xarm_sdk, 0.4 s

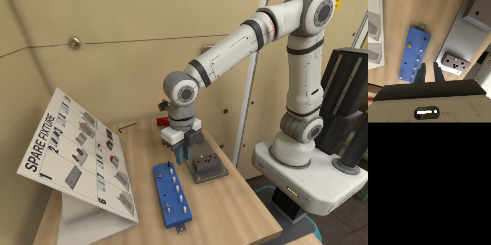R 550 -46 95, -1 0 -100, -96 -29 1, 20. Camera 722 318 473, -38 -76 -53, -89 46 -2
arm.set_servo_cartesian([549.6, -45.8, 94.9, 179.7, -0.1, -73.1])
arm.set_gripper_position(152)

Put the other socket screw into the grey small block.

arm.set_servo_cartesian([600.4, 4.3, 93.9, 179.9, 0.3, -29.6])
